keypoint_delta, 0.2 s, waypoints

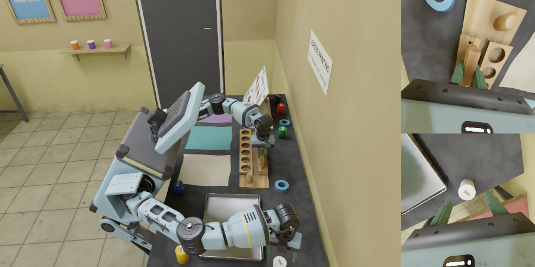R 212 995 604, 1 100 0, 93 -1 -38, 76. L 239 1010 1179, 0 100 0, -99 0 12, 21. Base. Camera 1112, -5 58 81, 100 9 0

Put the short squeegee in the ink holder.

R500500500 L501500500521500497479500502
